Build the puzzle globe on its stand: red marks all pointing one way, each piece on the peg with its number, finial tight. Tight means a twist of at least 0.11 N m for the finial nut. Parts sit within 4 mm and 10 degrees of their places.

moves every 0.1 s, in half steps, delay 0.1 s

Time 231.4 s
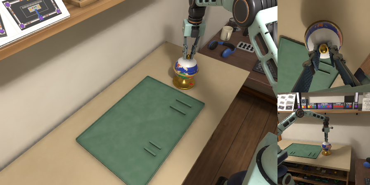C546 R557643465502600502600498491023e571549381

R500502500500608500500
R500502500500610500500
R500500500500610500500
R501500499500606500500
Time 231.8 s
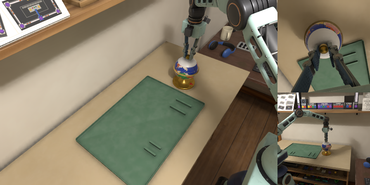C546 R557643464503600500565498424023e567550380

R501500499500592500500
R501500499500570500500
R501500499500550500500
R501500499500538500500
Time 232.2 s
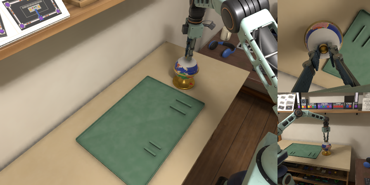C546 R557643464502600498502498400023e563551380

R500500500500532500500
R500500500500528500500
R500500500500528500500
R500500500500530500500
